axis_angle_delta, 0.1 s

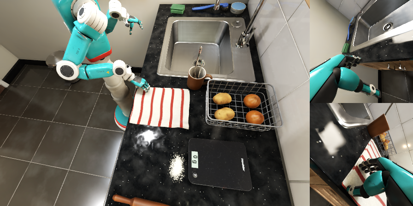R 88 -317 12, -4 -8 -100, 71 -70 3, 44, tips 10 4 82, 14 57 83, 3 57 82, -8 58 81, -18 58 72. L 253 -24 111, 0 0 -100, -100 0 0, 63, tips 10 8 81, 14 -69 82, 3 -70 83, -8 -70 80, -19 -69 68. Camera -58 -731 625, 21 43 -88, 81 -58 -9

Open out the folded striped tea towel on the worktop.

right position: 0.0 0.0 -0.1; rotation: -0.67 -0.74 0.03 0.1; gripper: 3.5; thumb: 0.0 0.6 0.0; index: 0.0 -0.5 0.0; middle: 0.0 -0.5 0.0; ring: 0.0 -0.4 0.0; little: 0.0 -0.5 0.0
left position: 0.0 0.0 0.0; rotation: -0.68 -0.73 0.00 0.1
